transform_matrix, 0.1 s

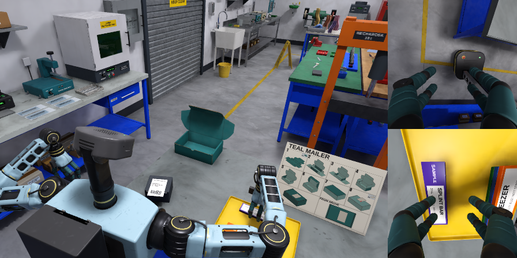R 471 -433 66, -2 1 -100, -99 15 2, 58, tips 19 -37 131, 19 37 131, -19 37 131, -19 -37 131. L 258 410 150, 1 -17 -98, 4 -98 17, 59, tips 19 38 131, 19 -37 131, -19 -38 131, -19 38 131. Base. Camera -357 -436 950, 80 30 -51, 37 -93 2
right matrix: -0.153 -0.988 -0.017 0.471 -0.988 0.153 0.013 -0.433 -0.010 0.019 -1.000 0.066; gripper: 0.058; thumb: 0.019 -0.037 0.131; index: 0.019 0.037 0.131; middle: -0.019 0.037 0.131; ring: -0.019 -0.037 0.131
left matrix: 0.999 0.044 0.008 0.258 0.044 -0.984 -0.173 0.410 0.000 0.173 -0.985 0.150; gripper: 0.059; thumb: 0.019 0.038 0.131; index: 0.019 -0.037 0.131; middle: -0.019 -0.038 0.131; ring: -0.019 0.038 0.131
base: 0.000 0.000 0.000

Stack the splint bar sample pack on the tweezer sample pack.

right matrix: -0.160 -0.987 0.001 0.502 -0.987 0.160 0.002 -0.440 -0.002 0.000 -1.000 0.055; gripper: 0.059; thumb: 0.019 -0.038 0.131; index: 0.019 0.038 0.131; middle: -0.019 0.038 0.131; ring: -0.019 -0.038 0.131
left matrix: 0.999 0.044 0.007 0.258 0.044 -0.984 -0.173 0.410 -0.001 0.174 -0.985 0.150; index: 0.019 -0.038 0.131
